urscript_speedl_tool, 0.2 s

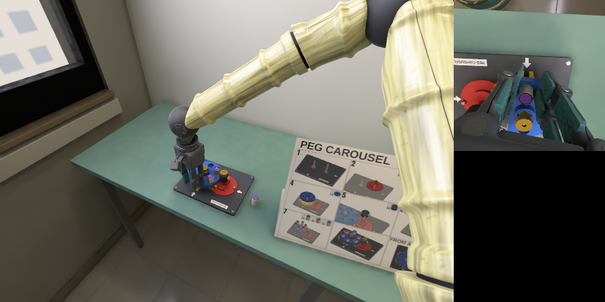R -113 546 491, 0 100 0, -76 0 65, 29. Base. Head -3 41. Camera 611, 0 65 76, 100 0 0

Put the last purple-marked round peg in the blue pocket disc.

speedl(in_tool([-0.003, 0.001, -0.075, 0.00, 0.00, 0.00]), a=5)
rq_move(190)
set_base([0.000, 0.000, 0.00])
set_head([0.00, 0.00])
